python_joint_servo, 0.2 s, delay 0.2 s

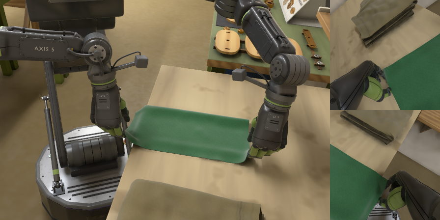R joints 78 14 -95 95 64 -76 116, 440 63 826, -31 40 -86, 81 -36 -46, 14, tips 15 27 124, 15 67 125, 6 44 74, -10 40 66, -21 39 60. L joints 81 38 -92 43 100 -69 -22, 594 351 827, -39 10 -91, -81 43 40, 14, tips 15 -26 124, 15 -67 125, 6 -44 74, -10 -40 65, -21 -40 59. Torso joints 384. Base. Camera 1055 -70 1383, -73 29 -62, 32 95 6
right.servo_j([1.369, 0.247, -1.655, 1.662, 1.125, -1.318, 2.025])
right.gripper.move(0.014)
right.move_thumb(0.015, 0.027, 0.124)
right.move_index(0.015, 0.067, 0.125)
right.move_middle(0.006, 0.044, 0.074)
right.move_ring(-0.010, 0.040, 0.066)
right.move_little(-0.021, 0.039, 0.060)
left.servo_j([1.414, 0.655, -1.606, 0.751, 1.754, -1.198, -0.391])
left.gripper.move(0.014)
left.move_thumb(0.015, -0.026, 0.124)
left.move_index(0.015, -0.067, 0.125)
left.move_middle(0.006, -0.044, 0.074)
left.move_ring(-0.010, -0.040, 0.065)
left.move_little(-0.021, -0.040, 0.059)
torso.move(0.384)
base.move(0.000, 0.000, 0.000)

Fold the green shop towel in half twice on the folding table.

right.servo_j([1.384, 0.292, -1.685, 1.734, 1.088, -1.316, 2.036])
right.move_thumb(0.015, 0.026, 0.124)
right.move_middle(0.006, 0.044, 0.075)
right.move_ring(-0.010, 0.040, 0.065)
left.servo_j([1.388, 0.742, -1.568, 0.849, 1.746, -1.075, -0.424])
left.gripper.move(0.013)
left.move_thumb(0.015, -0.027, 0.124)
left.move_ring(-0.010, -0.040, 0.066)
left.move_little(-0.021, -0.039, 0.060)
torso.move(0.385)
